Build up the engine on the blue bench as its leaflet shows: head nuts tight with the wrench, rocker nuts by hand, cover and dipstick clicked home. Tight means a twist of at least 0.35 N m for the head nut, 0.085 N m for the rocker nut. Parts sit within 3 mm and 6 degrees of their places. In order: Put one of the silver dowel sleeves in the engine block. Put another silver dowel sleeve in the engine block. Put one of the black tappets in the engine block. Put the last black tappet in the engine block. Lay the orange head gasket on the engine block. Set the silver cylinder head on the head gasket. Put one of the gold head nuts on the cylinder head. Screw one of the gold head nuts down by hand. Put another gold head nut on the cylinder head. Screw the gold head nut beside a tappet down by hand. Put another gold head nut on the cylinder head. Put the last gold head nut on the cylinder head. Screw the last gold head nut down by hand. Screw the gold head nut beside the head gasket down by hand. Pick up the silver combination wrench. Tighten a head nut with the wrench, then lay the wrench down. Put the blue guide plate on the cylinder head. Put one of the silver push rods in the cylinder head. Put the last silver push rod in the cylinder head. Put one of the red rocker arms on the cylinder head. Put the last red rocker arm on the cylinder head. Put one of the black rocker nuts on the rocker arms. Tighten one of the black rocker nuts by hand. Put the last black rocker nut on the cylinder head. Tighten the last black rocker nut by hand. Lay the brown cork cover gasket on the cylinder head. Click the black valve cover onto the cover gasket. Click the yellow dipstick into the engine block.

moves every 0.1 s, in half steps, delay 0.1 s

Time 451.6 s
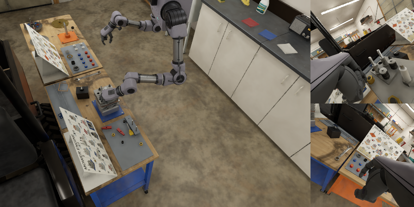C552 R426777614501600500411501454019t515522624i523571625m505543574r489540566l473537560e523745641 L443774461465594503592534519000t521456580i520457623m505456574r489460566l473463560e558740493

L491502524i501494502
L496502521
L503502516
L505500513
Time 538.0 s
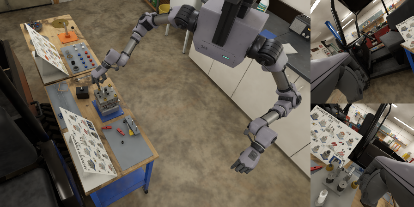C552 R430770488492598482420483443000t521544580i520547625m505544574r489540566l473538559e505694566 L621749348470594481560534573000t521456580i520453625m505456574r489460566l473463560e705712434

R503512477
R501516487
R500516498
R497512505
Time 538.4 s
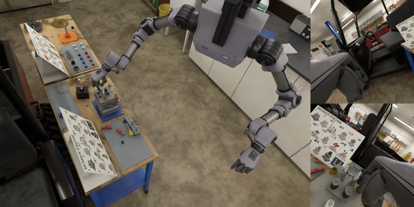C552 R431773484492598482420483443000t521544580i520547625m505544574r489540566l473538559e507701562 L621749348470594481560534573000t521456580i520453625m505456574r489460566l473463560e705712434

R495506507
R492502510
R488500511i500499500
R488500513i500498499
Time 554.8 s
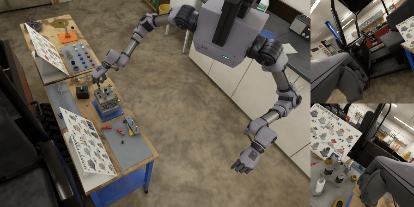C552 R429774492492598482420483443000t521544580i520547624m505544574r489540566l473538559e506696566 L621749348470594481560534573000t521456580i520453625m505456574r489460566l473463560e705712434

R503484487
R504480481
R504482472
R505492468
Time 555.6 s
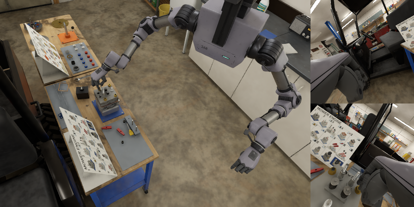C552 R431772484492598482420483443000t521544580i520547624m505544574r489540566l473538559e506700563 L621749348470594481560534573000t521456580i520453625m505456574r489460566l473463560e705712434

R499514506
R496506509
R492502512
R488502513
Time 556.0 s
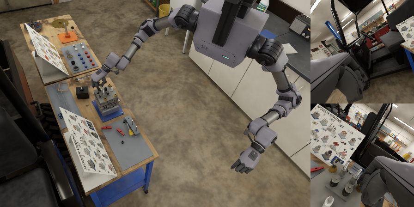C552 R430774484492598481420483443000t521544580i520548625m505544574r489540566l473538559e508702561 L621749348470594481560534573000t521456580i520453625m505456574r489460566l473463560e705712434

R488500513
R489500515
R493500516i500497499
R497502517
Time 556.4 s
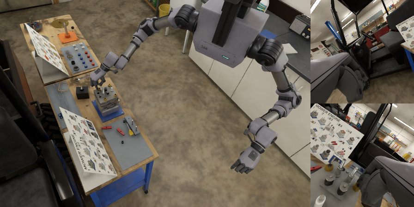C552 R428774486492598481420482443000t521544580i521550625m505544574r489540566l473538559e507701561 L621749348470594481560534573000t521456580i520453625m505456574r489460566l473463560e705712434

R502502518i500495498
R506502517
R509500512i500495498
R512500510i500498499
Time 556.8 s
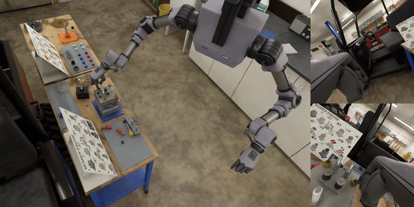C552 R428774490492598482420483443000t521544580i520547624m505544574r489540566l473538559e506699563 L620749348470594481560534573000t521456580i520453625m505456574r489460566l473463560e705712434

R512496508i500499500
R508490507i500499500
R503482495i500499500
R503480485i500501500
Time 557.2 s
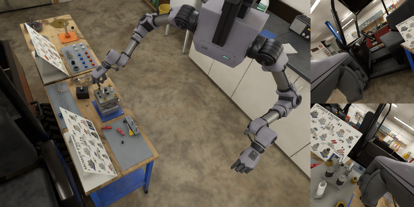C552 R430773491492598482420483443000t521544580i520545624m505544574r489540566l473538559e506696566 L621749348470594481560534573000t521456580i520453625m505456574r489460566l473463560e705712434

R505484474i500502501
R506492470i500502501
R504502471
R501514477i500502501
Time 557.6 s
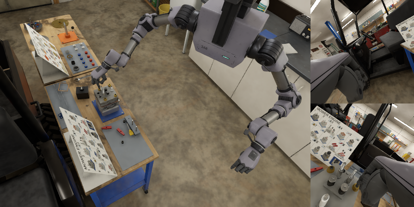C552 R431770486492598482420483443000t521544580i520546624m505544574r489540566l473538559e505696565 L621749348470594481560534573000t521456580i520453625m505456574r489460566l473463560e705712434

R499520488i500501500
R499520496
R499514504
R498506509
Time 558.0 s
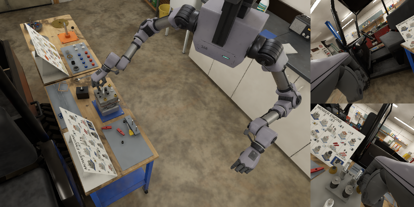C552 R430774484492598481420483443000t521544580i520546624m505544574r489540566l473538559e508702561 L621749348470594481560534573000t521456580i520453625m505456574r489460566l473463560e705712434

R494502511i500501500
R490502512
R489502515i500501500
R490500519
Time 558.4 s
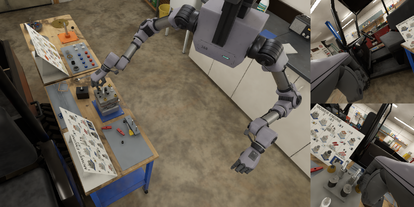C552 R429774484492598481420482443000t521544580i520547624m505544574r489540566l473538559e507702561 L621749347470594481560534573000t521456580i520453625m505456574r489460566l473463560e705712434

R492500520i500501500
R496502521
R502502518
R506502517
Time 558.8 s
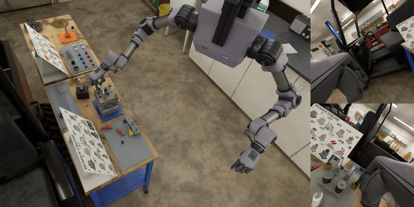C552 R428774488492598482420483443000t521544580i521549625m505544574r489540566l473538559e506700562 L620749348470594481560534573000t521456580i520453625m505456574r489460566l473463560e705712434

R509502514i500498499
R513502514
R510496510
R508492507
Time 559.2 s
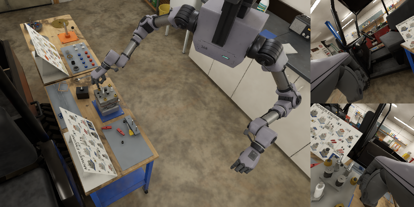C552 R429774491492598482420483443000t521544580i520546624m505544574r489540566l473538559e506698564 L620749348470594481560534573000t521456580i520453625m505456574r489460566l473463560e705712434

R503482495i500501500
R503478487i500501500
R505482474
R505492468i500501500
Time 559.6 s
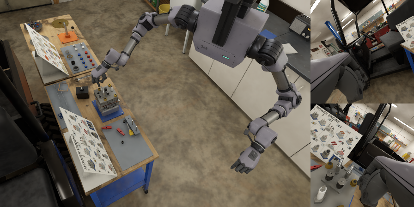C552 R430771490492598482420483443000t521544580i520545624m505544574r489540566l473538559e505694566 L621749348470594481560534573000t521456580i520453625m505456574r489460566l473463560e705712434

R505504468
R501514477
R499520488i500501500
R499520496
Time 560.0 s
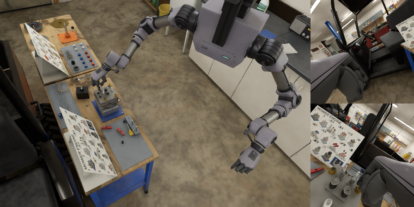C552 R431772484492598482420483443000t521543580i520544623m505544574r489540566l473538559e506700563 L621749348470594481560534573000t521456580i520453625m505456574r489460566l473463560e705712434

R499514504
R496508509
R493504514
R491502514i500501500
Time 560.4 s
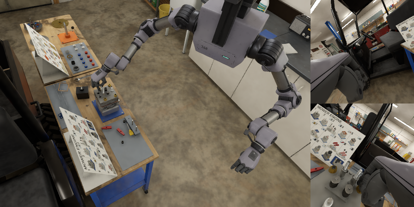C552 R430774484492598481420482443000t521543580i520545624m505544574r489540566l473538559e508703561 L621749347470594481560534573000t521456580i520453625m505456574r489460566l473463560e705712434

R489502517
R489502517
R494502518i500501500
R498502519i500501500
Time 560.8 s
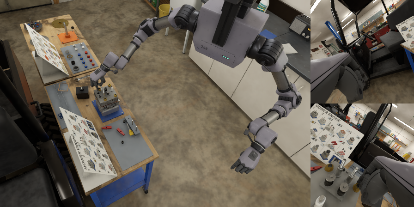C552 R428774486492598481420482443000t521544580i520547624m505544574r489540566l473538559e507702561 L620749347470594481560534573000t521456580i520453625m505456574r489460566l473463560e705712434

R500502520
R504502520
R509500514
R513500512
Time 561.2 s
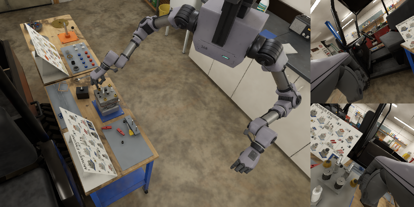C552 R428774490492598482420483443000t521544580i520548625m505544574r489540566l473538559e506700563 L620749348470594481560534573000t521456580i520453625m505456574r489460566l473463560e705712434

R510500510
R508502509
R499500506i500501500
R497498507
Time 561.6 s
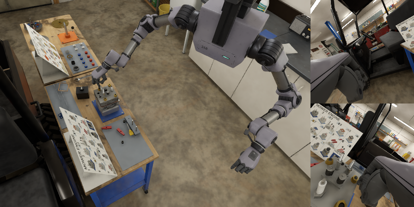C552 R430775491492598482420483443000t521544580i520546624m505544574r489540566l473538559e506697565 L621749348470594481560534573000t521456580i520453625m505456574r489460566l473463560e705712434

Ri500501500
R500500502i500501500
hold
Ri500501500
R500498500
R501488504
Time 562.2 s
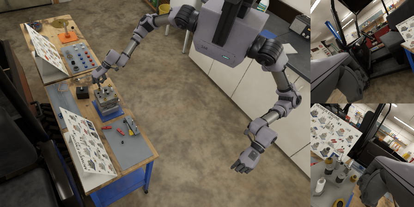C552 R429774492492598482420483443000t521543580i520545623m505544574r489540566l473538559e506696565 L621749348470594481560534573000t521456580i520453625m505456574r489460566l473463560e705712434

R504478507500502500500i500501500
R514478509500512500500
R524486507500524500500
R530494506500530500500
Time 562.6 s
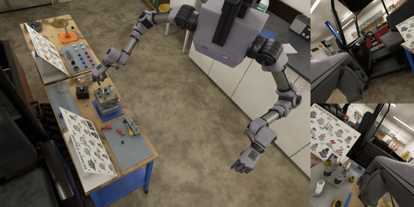C552 R430771493491598482418483446000t521543580i520544623m505544574r489540566l473538559e504691568 L620749348470594481560534573000t521456580i520453625m505456574r489460566l473463560e705712434

R530496506498532500500
R528496508498532500500
R528498508500530500500
R528498508500530500500
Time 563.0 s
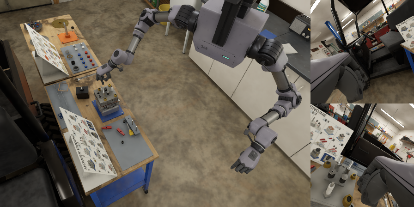C552 R436770495487598484408482465000t521543580i520544623m505544574r489540566l473538559e507690571 L621749348470594481560534573000t521456580i520453625m505456574r489460566l473463560e705712434

R528500506500530498500
R526500507500528498500
R522498506502524500500
R515498505502520500500
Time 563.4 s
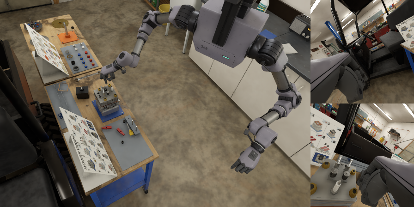C552 R442770497485598487403483485000t521543580i520544623m505544574r489540566l473538559e512694572 L621749348470594481560534573000t521456580i520453625m505456574r489460566l473463560e705712434

R515500501500514500500
R519504494
R526506486500502500500
R523508483
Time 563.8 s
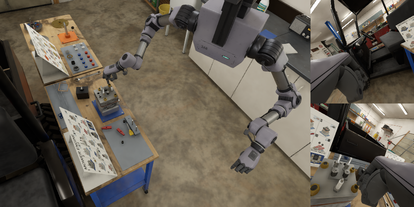C552 R445770497483598489402483496000t521543580i520544623m505544574r489540566l473538559e517699571 L620749348470594481560534573000t521456580i520453625m505456574r489460566l473463560e705712434

R515512483
R506514489
R502516498
R497510503
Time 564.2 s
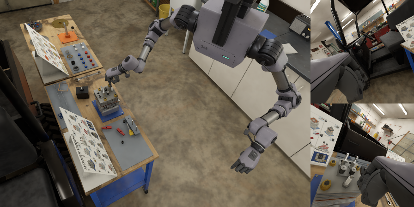C552 R449772494483598489402483496000t521543580i520544623m505544574r489540566l473538559e523707568 L621749348470594481560534573000t521456580i520453625m505456574r489460566l473463560e705712434

R493504506
R487500505
R483500506i500505502
R481500508i501507503
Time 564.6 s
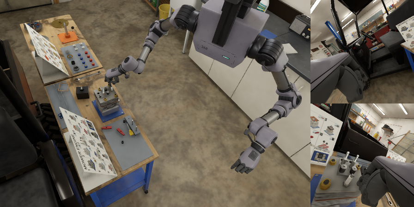C552 R448773494483598488402483496000t521543581i520542623m505544574r489540566l473538559e523707567 L621749347470594481560534573000t521456580i520453625m505456574r489460566l473463560e705712434

R484500514
R488500519i500505502
R490500522i500503501
R498502521
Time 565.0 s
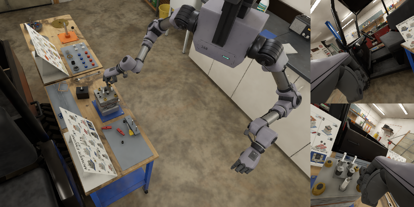C552 R445773495483598488402483496000t521544580i521549625m505544574r489540566l473538559e520705568 L621749347470594481560534573000t521456580i520453625m505456574r489460566l473463560e705712434

R502502520i500498499
R508500517
R511500512i500497499
R514500507i500499500
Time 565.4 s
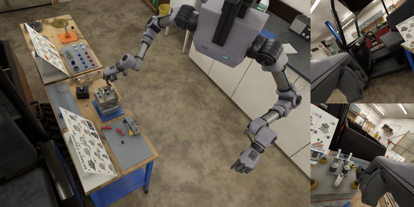C552 R445773499483598489402483496000t521544580i521549625m505544574r489540566l473538559e518701571 L620749348470594481560534573000t521456580i520453625m505456574r489460566l473463560e705712434

R518500506
R515496505i500497499
R511492502i500495498
R503488493i500495498
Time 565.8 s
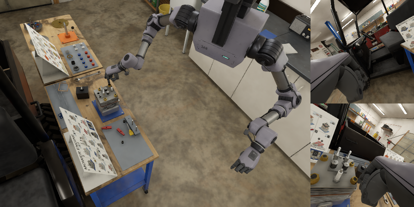C552 R447773501483598489402483496000t521544580i521550626m505544574r489540566l473538559e518698573 L621749348470594481560534573000t521456580i520453625m505456574r489460566l473463560e705712434

R497486486i500499500
R499488476
R501492467
R506504470i500501500
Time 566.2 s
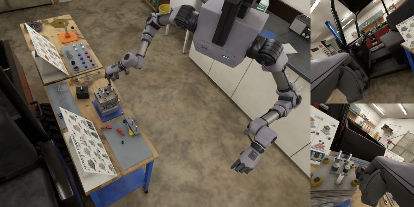C552 R448770498483598489402483496000t521544580i520546624m505544574r489540566l473538559e518698572 L620749348470594481560534573000t521456580i520453625m505456574r489460566l473463560e705712434

R508510478
R506516489
R502514498
R497510503
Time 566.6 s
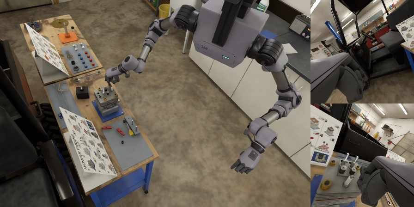C552 R449772494483598489402483496000t521544580i520547624m505544574r489540566l473538559e523707568 L621749348470594481560534573000t521456580i520453625m505456574r489460566l473463560e705712434

R493504506
R487502505i500504502
R483502506i500504502
R482500510i500504502
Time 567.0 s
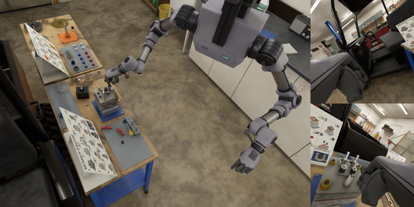C552 R448773494483598488402483496000t521544580i520544623m505544574r489540566l473538559e523707567 L621749347470594481560534573000t521456580i520453625m505456574r489460566l473463560e705712434

R483500514
R486500519i500503501
R492502522i500501500
R498502521
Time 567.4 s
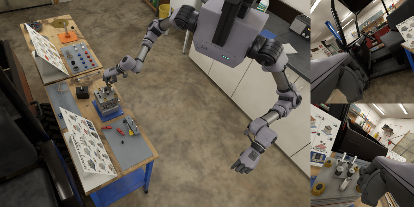C552 R445773495483598488402483496000t521544580i521549625m505544574r489540566l473538559e520705568 L621749347470594481560534573000t521456580i520453625m505456574r489460566l473463560e705712434

R504502520
R508502519i500501500
R512502518i500499500
R517500511
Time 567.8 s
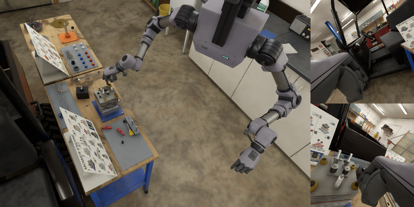C552 R444773499483598489402482496000t521544580i521549625m505544574r489540566l473538559e518701570 L620749348470594481560534573000t521456580i520453625m505456574r489460566l473463560e705712434

R517500504
R513500501i500497499
hold
hold
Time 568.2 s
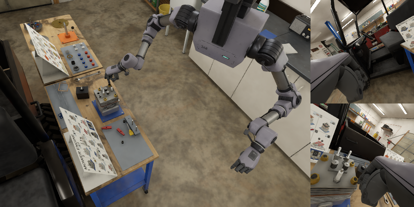C552 R447773501483598489402483496000t521544580i521549625m505544574r489540566l473538559e519699572 L621749348470594481560534573000t521456580i520453625m505456574r489460566l473463560e705712434

Ri500498499
hold
R502496500
R504490501
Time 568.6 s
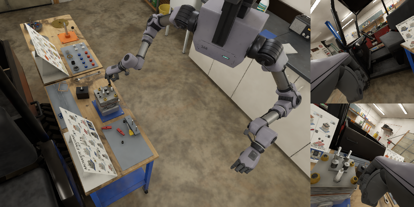C552 R447773501483598489402483496000t521544580i520547624m505544574r489540566l473538559e519699572 L621749348470594481560534573000t521456580i520453625m505456574r489460566l473463560e705712434

R501486496i500500501
R497486488
R499490476
R503494465
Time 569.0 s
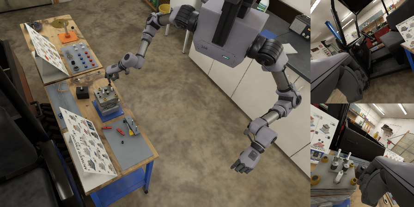C552 R448771500483598489402483496000t521544580i520547624m505544574r489540566l473538559e517697573 L621749348470594481560534573000t521456580i520453625m505456574r489460566l473463560e705712434

R508504470
R510510478
R506514489
R502514498
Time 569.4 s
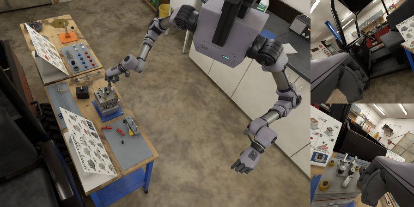C552 R449771494483598489402483496000t521544580i520546624m505544574r489540566l473538559e522706568 L621749348470594481560534573000t521456580i520453625m505456574r489460566l473463560e705712434

R495510503
R491506506
R487502505
R485500505i500502501
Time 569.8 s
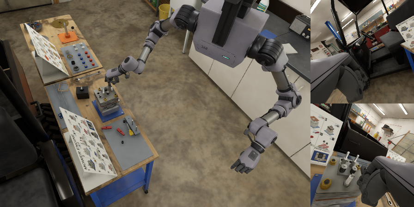C552 R448773494483598489402483496000t521544580i520546624m505544574r489540566l473538559e523708567 L621749348470594481560534573000t521456580i520453625m505456574r489460566l473463560e705712434

R483500508
R484500514
R488500519i500505502
R490500522i500504501
